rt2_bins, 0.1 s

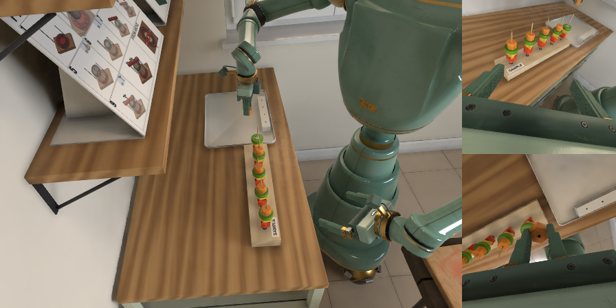R 379 -312 974, 0 -1 -100, -79 -62 0, 26. L 486 162 972, 5 -89 -45, -100 -5 0, 110. Camera 986 400 1719, -41 -56 -72, -77 64 -6

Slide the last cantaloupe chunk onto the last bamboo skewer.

0 131 137 128 128 128 129 198 128 128 128 128 128 128 0
